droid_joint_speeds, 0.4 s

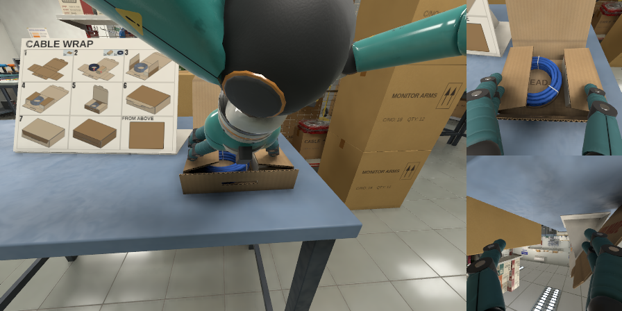R joints 65 63 -60 45 -27 51 4, 682 -380 974, 63 64 -44, -74 67 -6, 125, tips 0 -72 145, 12 71 147, -12 70 147. L joints 111 10 -104 100 -141 70 23, 457 -163 926, 74 -24 -63, -35 -93 -6, 126, tips 0 75 146, 12 -74 146, -12 -74 147. Torso joints 481. Base. Head -25 27. Camera 191 -38 1066, 81 -38 -46, -42 -91 0

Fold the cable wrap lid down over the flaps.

[0.14, 0.18, 0.01, 0.24, 0.01, 0.50, 0.11, 0.01, 0.000, 0.000, 0.000, 0.000, 0.000, 0.000, 0.000, 0.000, 0.000, -0.03, -0.06, -0.09, 0.08, -0.28, 0.18, 0.21, 0.00, 0.000, 0.000, 0.000, 0.000, 0.000, 0.000, 0.000, 0.000, 0.000, 0.000, 0.000, 0.000, 0.000, 0.00, 0.00]
